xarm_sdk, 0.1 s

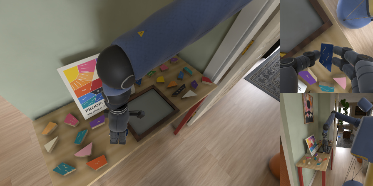R 528 201 76, -3 1 -100, -95 31 4, 27, tips 0 -26 176, 15 24 178, -15 24 178. Base. Camera 308 216 629, 57 -21 -80, -26 -96 7
arm.set_servo_cartesian([527.5, 201.0, 75.5, 178.0, -0.1, -108.0])
arm.set_gripper_position(152)
arm.move_thumb(0.0, -25.8, 176.4)
arm.move_index(15.2, 24.0, 178.1)
arm.move_middle(-15.2, 24.0, 177.7)
base.move(0.0, 0.0, 0.0)

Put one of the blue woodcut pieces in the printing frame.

arm.set_servo_cartesian([528.2, 194.9, 74.7, 177.9, -0.6, -116.5])
arm.set_gripper_position(71)
arm.move_thumb(0.0, -18.5, 174.2)
arm.move_index(15.2, 18.5, 176.7)
arm.move_middle(-15.2, 18.3, 176.1)
